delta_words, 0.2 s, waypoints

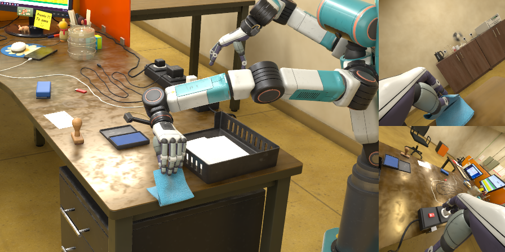R 168 686 2068, 0 100 0, -96 0 26, 93, tips 15 -10 122, 21 103 119, 4 105 123, -13 105 119, -28 101 98. L -22 793 1481, 6 87 -49, -37 48 80, 0, tips 16 -40 123, 21 -54 121, 4 -50 124, -12 -47 119, -28 -50 106. Camera 858, 2 41 91, 100 -5 0

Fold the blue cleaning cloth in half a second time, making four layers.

R left 1 down 1 L left 1 tipaway 0 open 1t502482492i499509497m501507497r500500500l500500500
